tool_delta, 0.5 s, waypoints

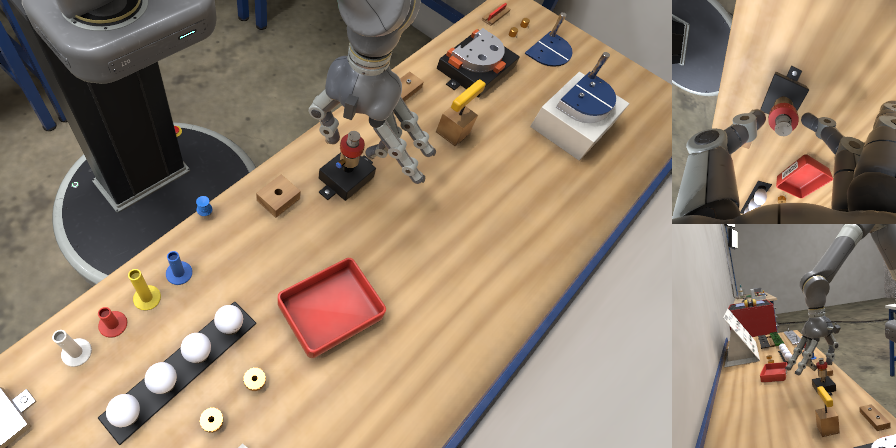R 94 702 582, 0 100 0, 93 0 -38, 49, tips 0 -37 176, 30 123 159, 0 34 178, -30 123 159. Camera 809, 8 86 51, 100 -9 0

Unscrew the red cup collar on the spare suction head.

R499499500500500620499t500500500i500502498m500500500r500502498
